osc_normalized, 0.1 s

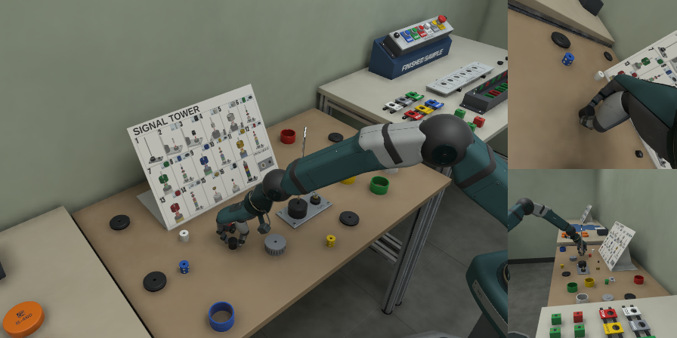R 662 -329 24, 0 0 -100, 86 -50 0, 10, tips 15 28 124, 15 62 125, 7 44 71. Base. Camera 769 405 827, -17 -78 -61, -98 22 1

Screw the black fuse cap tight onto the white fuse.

[-0.041, 0.003, 0.069, 0.000, 0.000, 0.000, 1.00, 0.000, 0.000, 0.000, 0.000, 0.000, 0.000, 0.000, 0.000, 0.000, 0.000, 0.000, 0.000]
